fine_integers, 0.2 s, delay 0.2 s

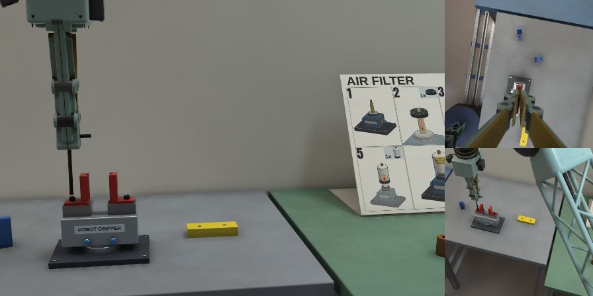R 706 -576 196, 0 0 -100, 2 -100 0, 4. Camera 597 257 336, -15 -97 -20, -99 15 0
70599,-57594,19619,-31391,-356,-28,369

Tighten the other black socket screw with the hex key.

70593,-57633,19611,-29564,-10524,-23,0
